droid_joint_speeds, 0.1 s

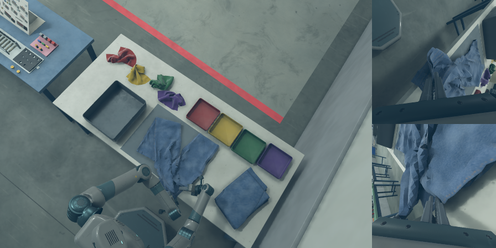R joints 25 9 -16 62 55 -96 -16, 534 -94 822, -28 61 -74, 32 -67 -67, 8. L joints 57 -9 -117 84 44 -102 -102, 445 -45 867, 37 45 -82, 39 72 57, 5. Torso joints 941. Base. Camera 273 -190 2976, 30 16 -94, 58 -81 5

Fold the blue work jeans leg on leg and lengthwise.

[0.00, 0.00, 0.00, 0.00, 0.00, 0.00, 0.00, 0.93, -0.08, -0.10, -0.08, -0.24, -0.04, 0.06, -0.09, 0.95, 0.000, 0.000, 0.000, 0.00]
